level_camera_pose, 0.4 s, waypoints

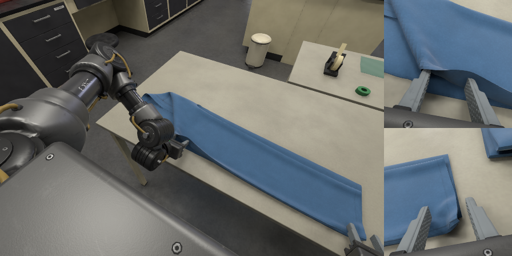R 495 592 73, 45 48 75, 86 0 -51, 50. L -49 589 401, 39 62 68, 87 0 -50, 50. Base. Head 30 52. Camera 625, 0 79 62, 100 0 0
R624648268545548575586500449050 L488647350539562568587500450050 B500500500 E500500

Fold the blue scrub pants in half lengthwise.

R623641266540560569586500450050 L486636352528583549588499452050
